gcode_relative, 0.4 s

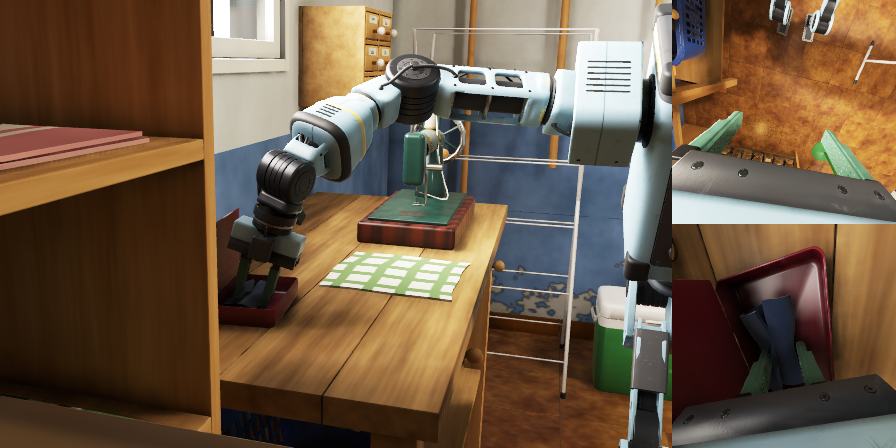R 404 -775 25, 5 -27 -96, -11 95 -28, 34. L 432 -14 260, 0 0 -100, 0 100 0, 110. Camera 1416 -333 405, -93 -28 -23, -29 96 1

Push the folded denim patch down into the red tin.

T1 G91 G1 X-1.1 Y3.8 Z1.3 A-3.9 B-0.6 C0.1 S31.3
